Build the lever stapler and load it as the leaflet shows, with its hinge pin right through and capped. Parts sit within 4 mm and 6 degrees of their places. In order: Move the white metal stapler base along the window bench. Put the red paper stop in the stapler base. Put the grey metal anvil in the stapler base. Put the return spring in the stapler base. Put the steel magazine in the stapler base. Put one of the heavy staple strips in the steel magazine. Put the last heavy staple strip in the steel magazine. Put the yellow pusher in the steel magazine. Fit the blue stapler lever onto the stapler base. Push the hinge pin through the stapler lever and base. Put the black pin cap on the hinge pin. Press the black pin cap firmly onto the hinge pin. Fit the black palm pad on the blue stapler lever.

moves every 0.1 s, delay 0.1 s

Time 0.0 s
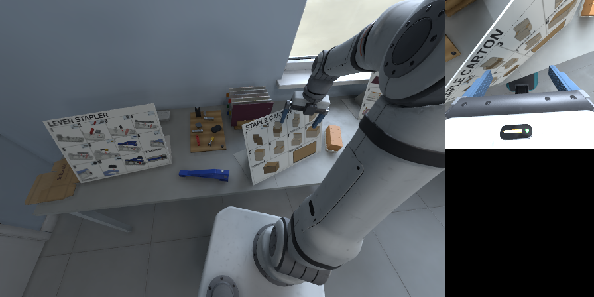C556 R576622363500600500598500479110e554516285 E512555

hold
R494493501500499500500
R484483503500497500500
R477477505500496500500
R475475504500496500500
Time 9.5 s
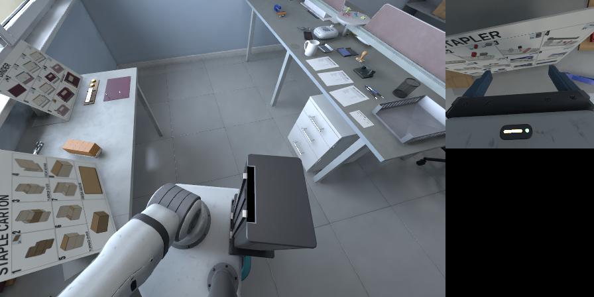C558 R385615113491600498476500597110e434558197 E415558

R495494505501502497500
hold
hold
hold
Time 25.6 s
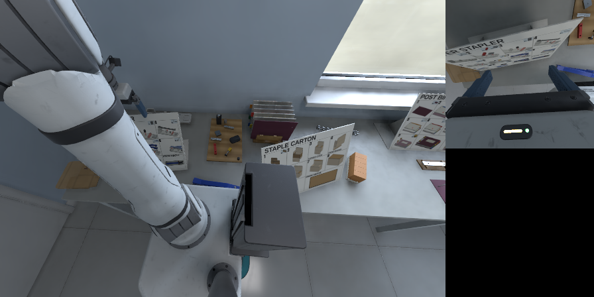C558 R418615359501600508600499495110e463512286 E415558

R510499502 B501552504
R506500501 B501552501
R508500503500501500500 B501552500
R509500503500502500500 B501552503
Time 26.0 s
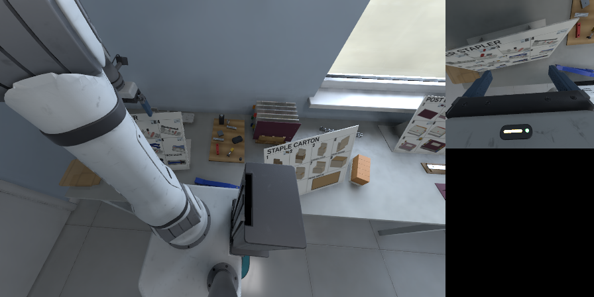C558 R422615360501600508600500493110e464512285 E415558

R506500502 B501552503
R503500501 B501552504
R503500501 B501552504
R503500501 B501552504
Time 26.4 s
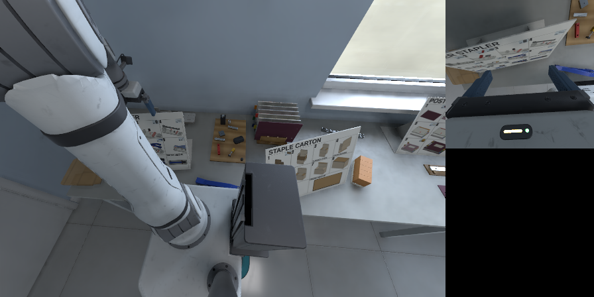C558 R424615361501600508600500491110e464512285 E415558

hold
R502500501500501500500
hold
R501500500
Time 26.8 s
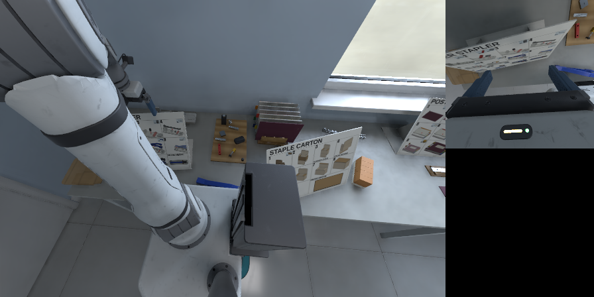C558 R425615361501600508600500490110e465512285 E415558

hold
hold
R499502518499500500500 B500500500
R498503537498500500496
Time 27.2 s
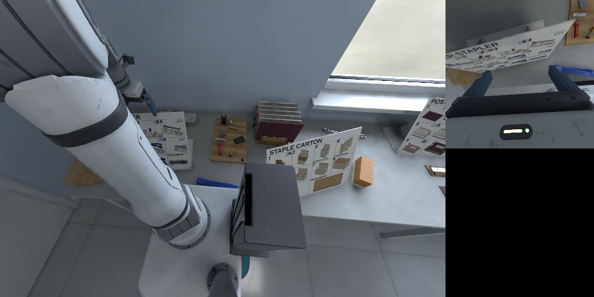C558 R425615367501600507600499490110e463513288 E415558

R497504545497499500500
R498503544497499500494
R500502542497500501500
R500503542497500501500
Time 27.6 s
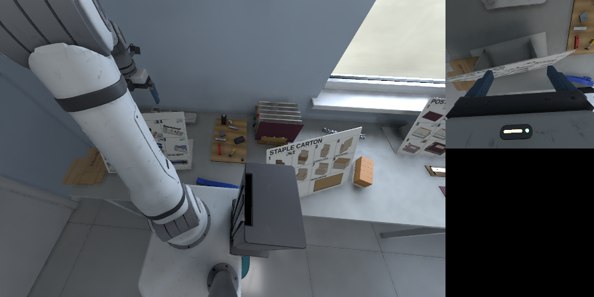C558 R424616383501600503600500491104e458517305 E415558

R500503543498499500500
R500504543498499500496
R500514542
R499525540
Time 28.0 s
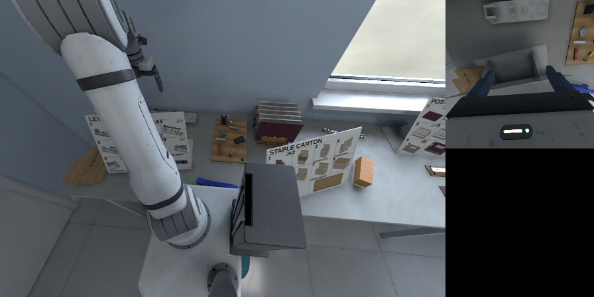C558 R424619401500600499600500492100e454525321 E415558

R498529539
R497530537501500500496
R500537529
R502545519
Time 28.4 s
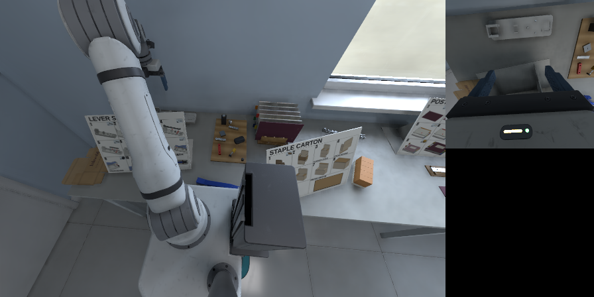C558 R424636417501600499600499492096e450537336 E415558

R502547514
R501543513
R500527508
R500509502500500500503
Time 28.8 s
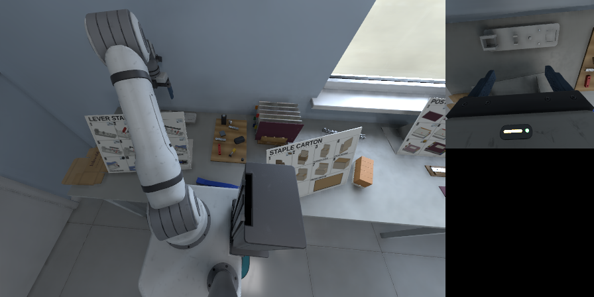C558 R425651422501600499600499492096e449545345 E415558

hold
R500499500
R500500501500500500496
R500500500
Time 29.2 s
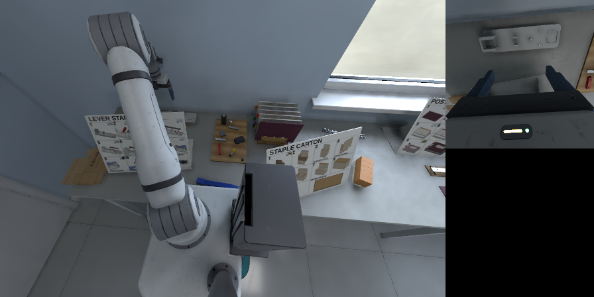C558 R425651422501600499600499492098e449546345 E415558

hold
hold
hold
R499511505505500500488
R498523510510500500477
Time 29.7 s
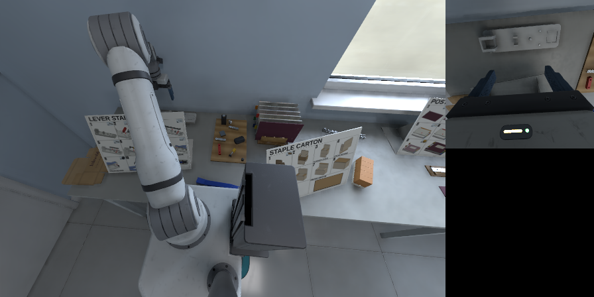C558 R424652423500600502600500492086e448546346 E415558

R498528512511500499500
R497526512511501499483
R497526511511501499500
R497527511511500499488
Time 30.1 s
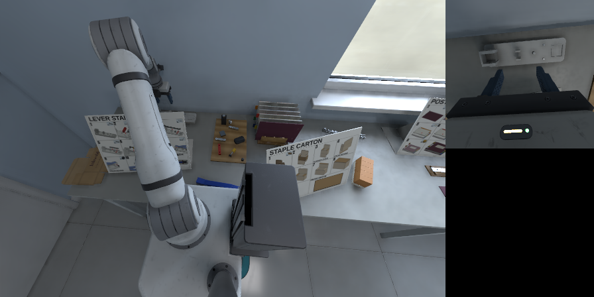C558 R423664428502598518600500491060e446549348 E415558

R498529509509500499500
R499529508506500500490
R500529508505500500500
R500526508505500500500
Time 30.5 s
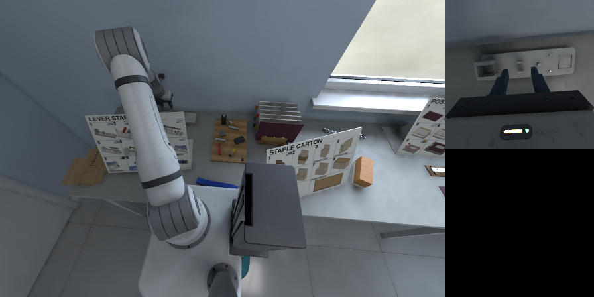C558 R423677432503596528600500491041e443556352 E415558

R499516505
hold
hold
hold
R500509500
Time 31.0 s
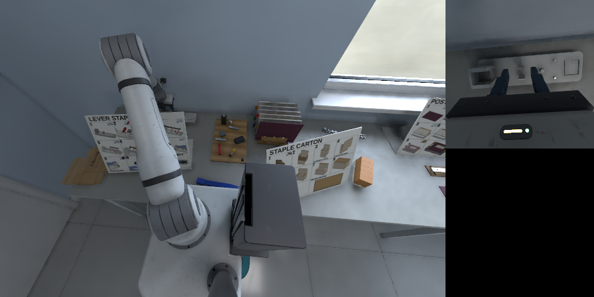C558 R423681433503595531600500491041e443559354 E415558

R500517500500500499500
R501521500
R500519500
R502519499
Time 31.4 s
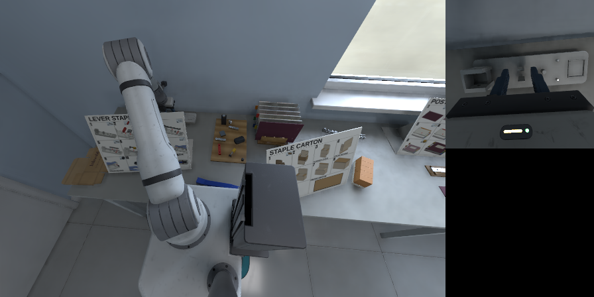C558 R423689433504595531600499491041e442564356 E415558

R502518500
R502512500
hold
hold
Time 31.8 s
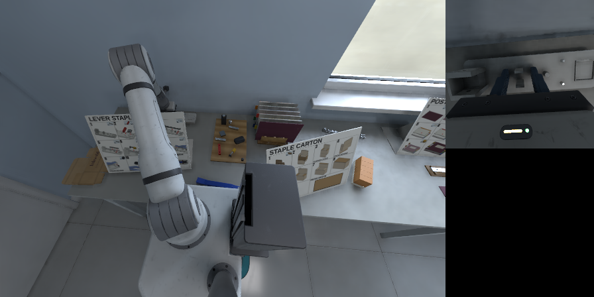C558 R423693433503595531600500491041e441567358 E415558

R501502500500500499486
R501500500
hold
hold
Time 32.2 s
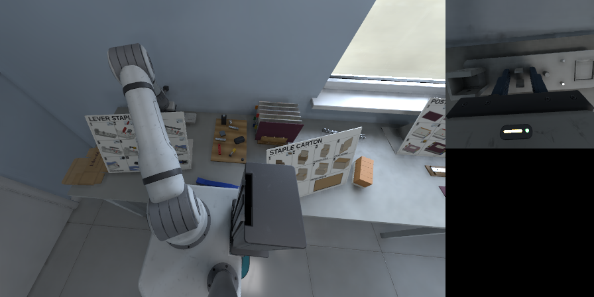C558 R423693433503595531600499491028e441566358 E415558

R501500500
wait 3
R500500500500500500472
hold
hold
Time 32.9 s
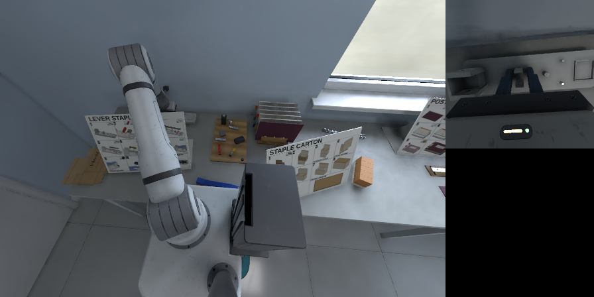C558 R423693433504595531600499491023e441566358 E415558

hold
hold
hold
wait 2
R501498500
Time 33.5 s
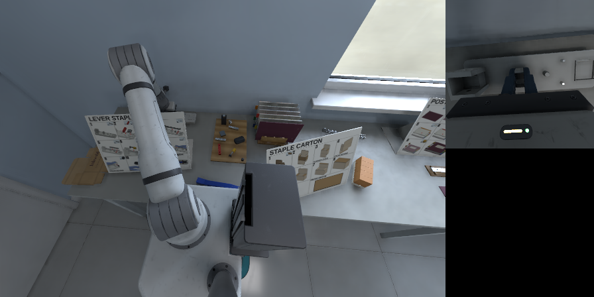C558 R423693433503595531600499491014e441566358 E415558

R501496499
R501493499
R500491499
R499489500500500500500
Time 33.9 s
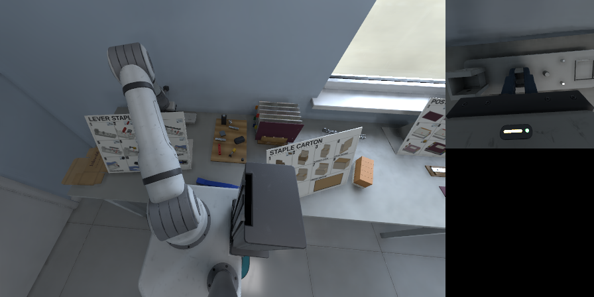C558 R423692432504595530600499491014e442566357 E415558

R499489500
hold
R500492499
R500493499
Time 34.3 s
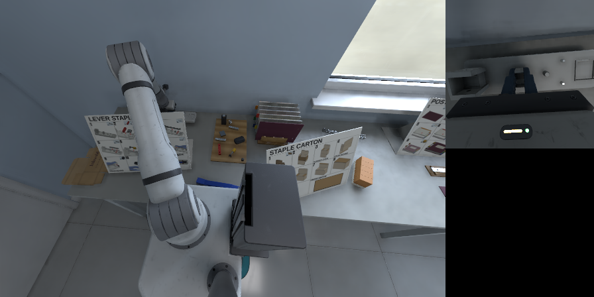C558 R423690432503595530600499491014e442564356 E415558

hold
hold
hold
R500483498
R500469497
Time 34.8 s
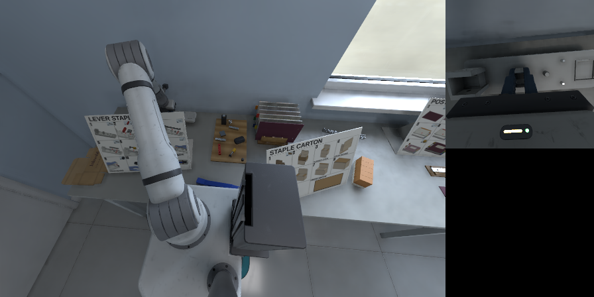C558 R423689432503595530600499491014e442563355 E415558

R500462497
R500463496
R499462498
R500461499
